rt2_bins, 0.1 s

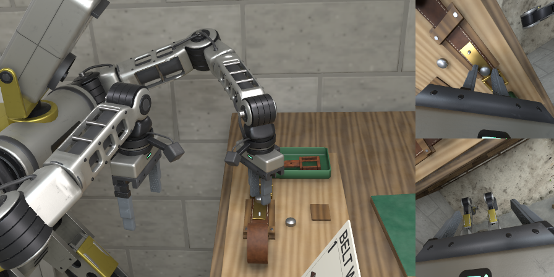R 330 -117 162, 0 0 -100, 0 -100 0, 110. L 493 125 44, 0 0 -100, -77 64 0, 30. Camera 740 -880 764, -30 82 -48, 95 31 -6

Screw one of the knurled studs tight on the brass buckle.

0 128 128 128 128 128 128 0 128 128 128 128 128 133 251
